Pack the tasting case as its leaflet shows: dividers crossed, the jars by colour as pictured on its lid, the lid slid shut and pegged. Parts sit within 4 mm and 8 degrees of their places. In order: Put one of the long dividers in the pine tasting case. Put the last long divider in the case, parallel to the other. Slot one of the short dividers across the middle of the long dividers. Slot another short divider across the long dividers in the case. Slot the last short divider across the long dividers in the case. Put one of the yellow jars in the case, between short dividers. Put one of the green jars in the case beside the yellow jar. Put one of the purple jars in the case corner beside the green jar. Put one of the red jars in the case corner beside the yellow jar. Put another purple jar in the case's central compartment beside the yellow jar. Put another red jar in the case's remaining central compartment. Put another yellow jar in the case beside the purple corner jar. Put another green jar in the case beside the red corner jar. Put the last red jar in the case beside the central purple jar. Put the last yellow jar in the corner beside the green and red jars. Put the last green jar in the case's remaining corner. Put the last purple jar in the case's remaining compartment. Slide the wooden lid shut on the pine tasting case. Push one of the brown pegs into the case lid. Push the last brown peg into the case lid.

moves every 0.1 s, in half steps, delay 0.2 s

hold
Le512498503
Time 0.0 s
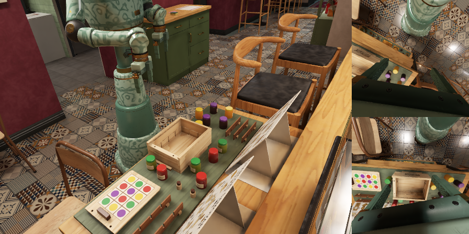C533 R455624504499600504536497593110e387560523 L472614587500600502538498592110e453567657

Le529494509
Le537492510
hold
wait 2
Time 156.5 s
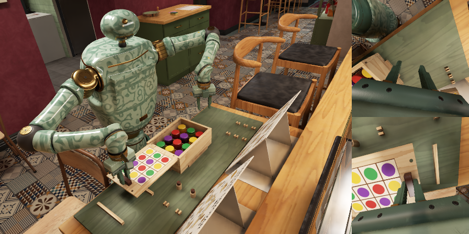C533 R439679411499600496437496422017e366623416 L526673530502600501600498509046e544594596

R532498540
R541498552
R549498562502500498500
R554498570
R557496574
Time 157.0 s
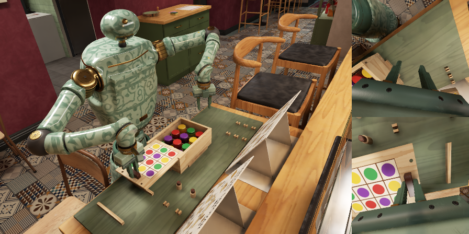C533 R447680420499600496438496422017e374627414 L526673530502600501600498509046e544594596

R559496577
R557498574
R555498574
R555496574
R552498569
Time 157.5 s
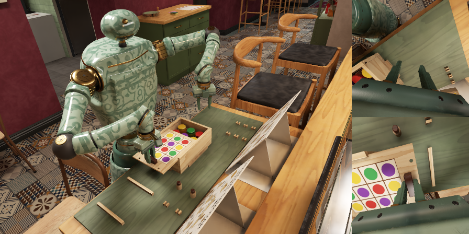C533 R463680440499600496438497422017e394632414 L526673530502600501600498509046e544594596

R545498564
R534498549
R524498532
R516500522
R511498515
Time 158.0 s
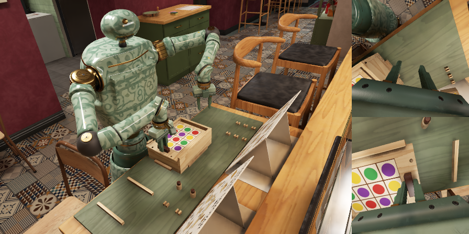C533 R475680455499600496438497422017e414634417 L526673530502600501600498509046e544594596

hold
R503498505
hold
hold
R500498502
hold
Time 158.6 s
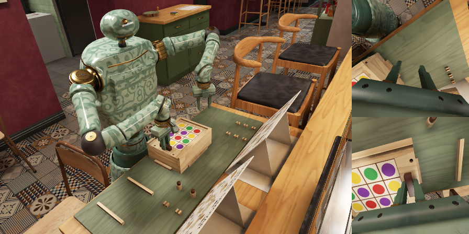C533 R477680457500600496438497422017e417634418 L525673530502600501600498509046e544594596

hold
hold
R500498502
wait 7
R500498502500500500515
R502498502
R503498503
L500500500
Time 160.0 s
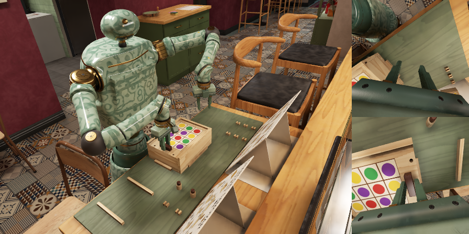C533 R477679458499600496438497422032e417634418 L526673530502600501600498509046e544594596

R500498502
R500496502
R500492500
R500474500
R500454498500500500505
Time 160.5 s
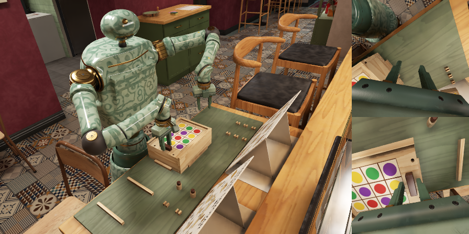C533 R477679458500600496438497422032e418633418 L526673530502600501600498509046e544594596

R507454485
R516468465500500500497
R530488439
R540504421
R546514414
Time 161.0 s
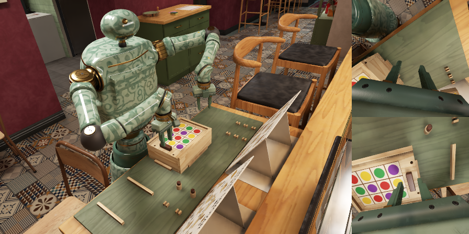C533 R480670453500600496438497422034e419627416 L526673530502600501600498509046e544594596

R547520412
R547524410e515528516
R547530410
R547534412
R544538414
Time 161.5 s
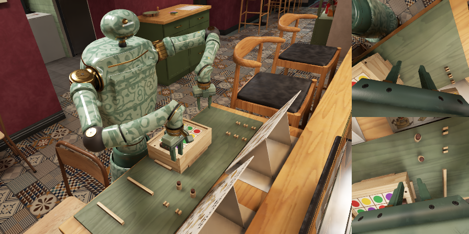C533 R492675429499600497438497422034e422632420 L526673530502600501600498509046e544594596

R540542423
R533544436
R522538456
R512532472
R505520487
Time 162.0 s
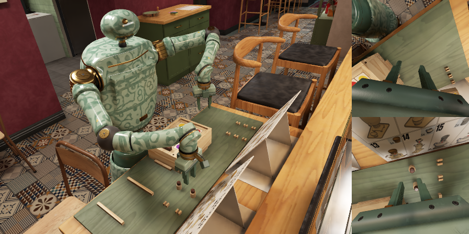C533 R502686409499600498438497422034e432635426 L526673530502600501600498509046e544594596

hold
hold
hold
R500510500
R500520500
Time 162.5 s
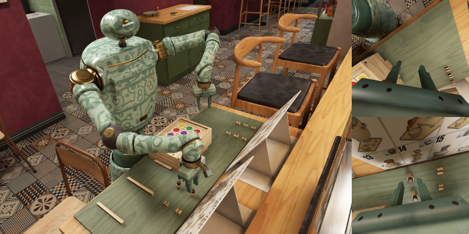C533 R503689407499600497438497422034e433635427 L526673530502600501600498509046e544594596

R500526502
R500524502
R500518502
R500510502
hold
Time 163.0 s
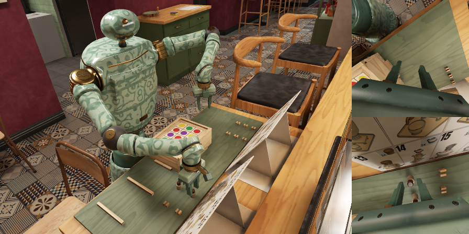C533 R503695407499600496438497422034e433638428 L526673530502600501600498509046e544594596

R498500500
R498500500500500500466
R500500500
hold
R500498500
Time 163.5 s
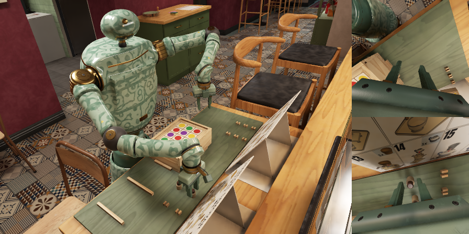C533 R503696407499600497438497422015e433638429 L526673530502600501600498509046e544594596

hold
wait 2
R500472500
R498444502
R497428503
R493426511
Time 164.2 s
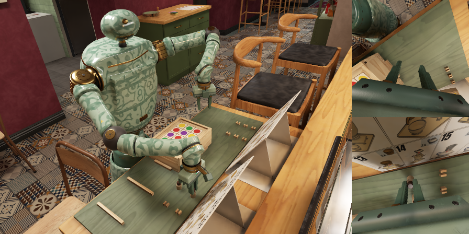C533 R503690407500600496438497422014e433636427 L526673530502600501600498509046e544594596

R484428535
R470440561
R462452578
R456464586
R455476592
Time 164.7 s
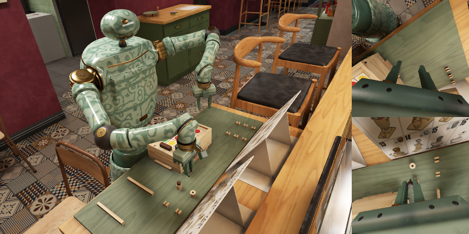C533 R499674416501600495438497422014e428632423 L526673530502600501600498509046e544594596

R452484594
R455492588
R462498579
R472508559
R481516539
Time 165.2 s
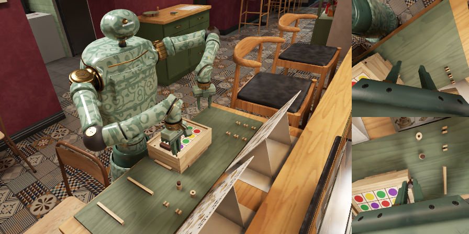C533 R488669439500600496438497422014e421629418 L526673530502600501600498509046e544594596

R489518520
R496514507
R500508502
R500504500
hold
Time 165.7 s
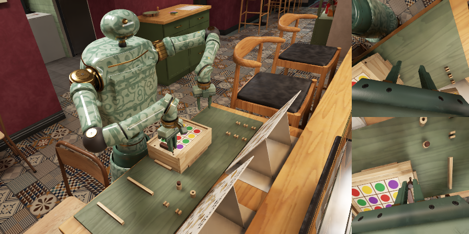C533 R485673446499600496438497422014e420630418 L526673530502600501600498509046e544594596

hold
hold
hold
hold
R498500500
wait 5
R498504500
R498508500
R500510500
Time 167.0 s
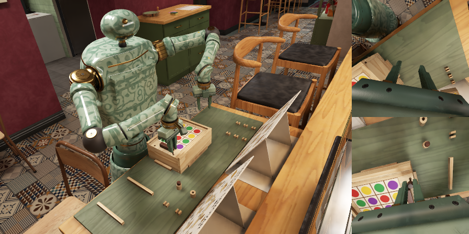C533 R485674446500600496438497422014e420631418 L526673530502600501600498509046e544594596

R500512502
R500512502
R500510500
R498510502
R498510502
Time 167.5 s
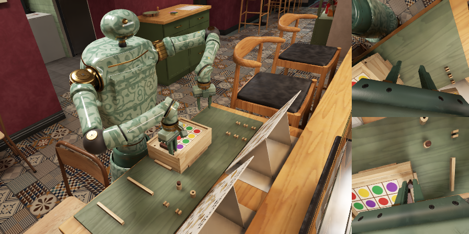C533 R485677446500600496438497422014e419633419 L526673530502600501600498509046e544594596

R498510502
R498512502
R498510502
hold
hold
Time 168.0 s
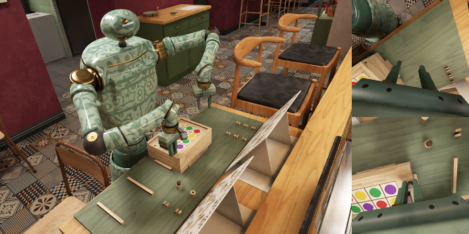C533 R485680446500600496438497422014e418635419 L526673530502600501600498509046e544594596

hold
R498498502500500500514
R498498502502500500511
hold
R500498500500500500500
hold
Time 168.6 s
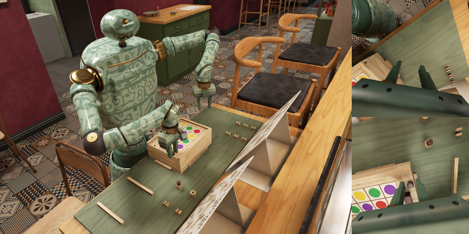C533 R485680446500600497438497422028e418635419 L526673530502600501600498509046e544594596

hold
R500498500
R500494500
R500480500500500500508
R498460498
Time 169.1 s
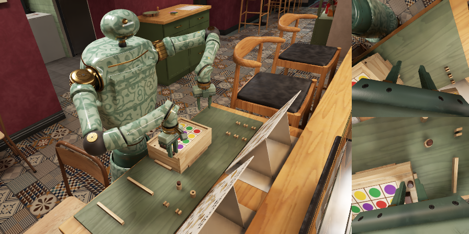C533 R485680446500600497438497422025e418635419 L526673530502600501600498509046e544594596

R501452486
R505458468
R510480449
R513510431
R513538423
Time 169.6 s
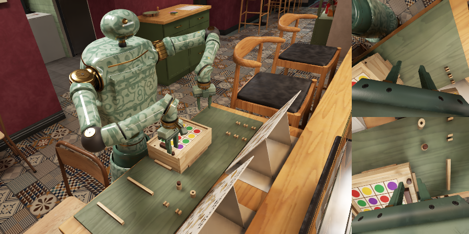C533 R486670441500600497438497422033e418628417 L526673530502600501600498509046e544594596

R511552423
R509556432e496544516
R508556446
R506550462
R503540476
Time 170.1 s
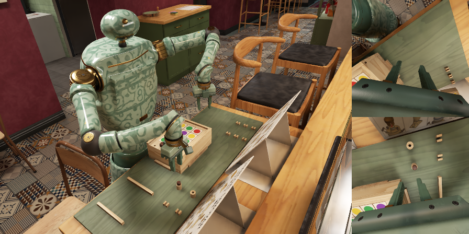C533 R489681422499600498438498422033e417637420 L526673530502600501600498509046e544594596

R501526488
hold
hold
hold
hold
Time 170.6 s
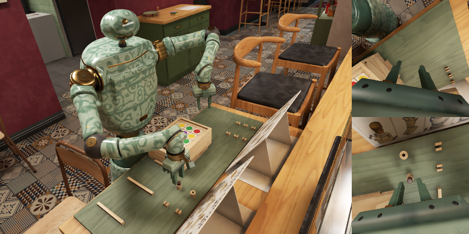C533 R489689418499600497438497422033e417640421 L526673530502600501600498509046e544594596

R500510502
R502522502
R500526502
R500524502
R498520502
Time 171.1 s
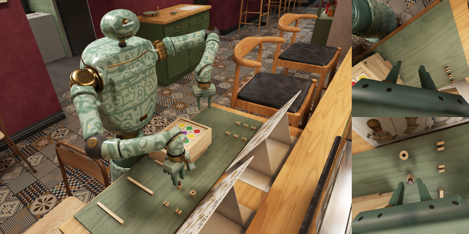C533 R490693418500600497438497422033e417642422 L526673530502600501600498509046e544594596

R500512500
R500504500
hold
R498500502498500500466
hold
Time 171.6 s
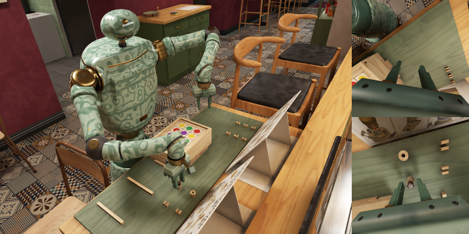C533 R490696418500600497438497422033e417644423 L526673530502600501600498509046e544594596

hold
hold
hold
R500498500
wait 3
R500472500
R498442502
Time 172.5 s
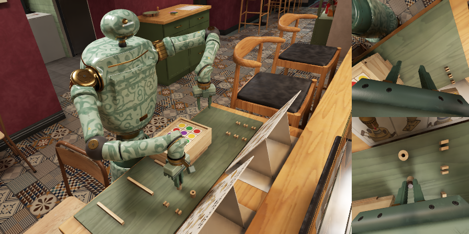C533 R490696418500600496438497422014e417644423 L526673530502600501600498509046e544594596

R491428514
R482430533
R469436557502500502500
R454448576
R446458586
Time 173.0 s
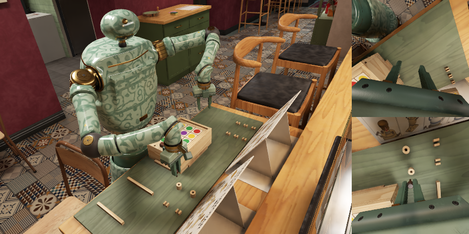C533 R487681423501600495438497422014e415637419 L526673530502600501600498509046e544594596

R444466592
R444474594
R442480595
R443486590e501488496
R448492583502500500500e508496500
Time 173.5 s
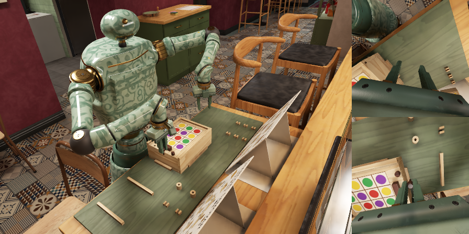C533 R473671446500600495438496422014e410629415 L526673530502600501600498509046e544594596

R463504563
R473514545
R486514524
R494512509
R500508502
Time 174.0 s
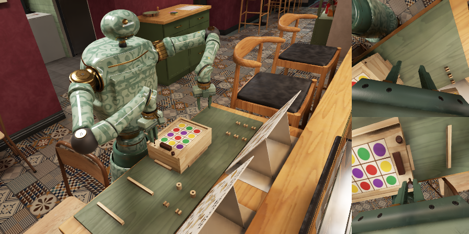C533 R463672463500600496438497422014e411628414 L526673530502600501600498509046e544594596

R500506502
R500502502
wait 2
R500500500
hold
R502504500
R502508500
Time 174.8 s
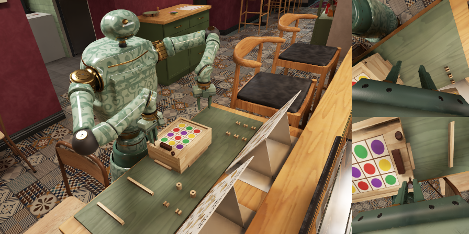C533 R463674463500600496438497422014e411630415 L526673530502600501600498509046e544594596

R500510500
R498510500
R500510500
R500510500
R500510500
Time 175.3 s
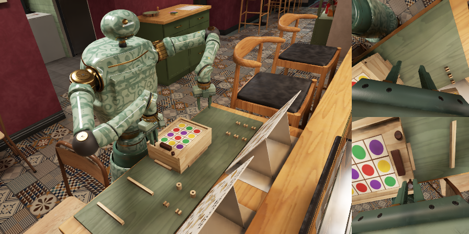C533 R463676463500600496438497422014e411632416 L526673530502600501600498509046e544594596

R498510500
R498510502
R498510502
R500508500
R500504500
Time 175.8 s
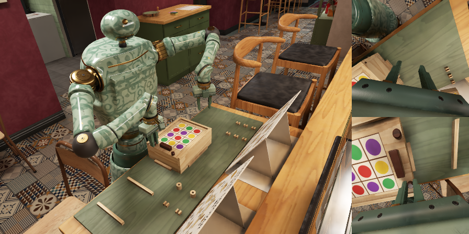C533 R463679463500600496438497422014e410634416 L526673530502600501600498509046e544594596

hold
hold
R500498502500500500514
R500498500500500500511
hold
hold
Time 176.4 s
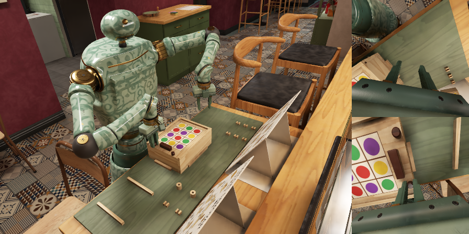C533 R463680463500600496438497422026e410635416 L526673530502600501600498509046e544594596

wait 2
R498496502
R498494502
R500482500500500500534
R500464500
R491448494
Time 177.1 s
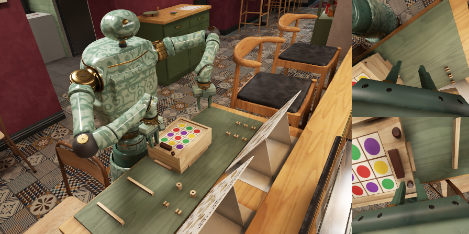C533 R463679463500600496438497422025e410634416 L526673530502600501600498509046e544594596

R477440483
R460440468
R447446455e431460480
R441456452
R444466457500500502500
